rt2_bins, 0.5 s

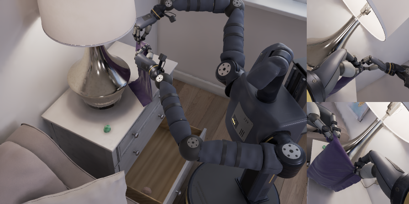R 394 -560 1032, 27 4 -96, 95 13 27, 0, tips 18 40 125, 25 52 126, 7 49 126, -10 43 55, -22 42 51. L 392 -439 1081, -42 -90 -8, -90 43 -7, 0, tips 14 -38 125, 24 -48 125, 7 -48 126, -10 -43 56, -22 -42 51. Camera 692 661 2007, -19 -63 -75, -96 28 1

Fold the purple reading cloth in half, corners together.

0 142 128 147 130 117 132 255 128 128 128 128 128 128 128 128 128 128 128 128 128 128 128 140 128 143 123 130 128 255 128 128 128 128 128 128 128 128 128 128 128 128 128 128 128
